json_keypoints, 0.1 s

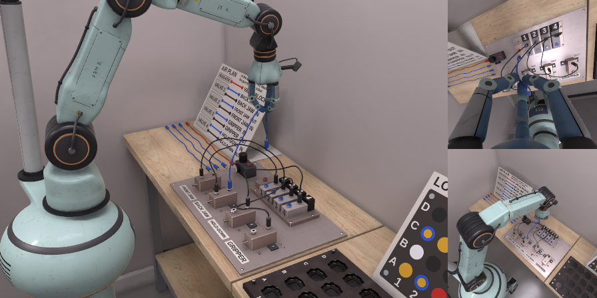R 513 -125 307, 12 7 -99, -84 -53 -14, 4, tips 0 -15 148, 7 4 146, -7 4 146. Camera -279 -1015 755, 53 73 -44, 81 -59 -2
{"arm": {"points": [498.6, -134.3, 425.8, 523.0, -119.0, 308.7, 502.6, -131.8, 305.3], "thumb": [0.0, -15.0, 148.0], "index": [6.6, 3.9, 145.9], "middle": [-7.0, 3.6, 145.9]}}

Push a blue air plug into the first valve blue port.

{"arm": {"points": [492.5, -127.7, 440.8, 525.9, -106.8, 326.9, 507.3, -118.2, 321.6], "thumb": [0.0, -13.9, 147.3], "index": [5.7, 3.8, 145.7], "middle": [-5.7, 3.2, 145.9]}}
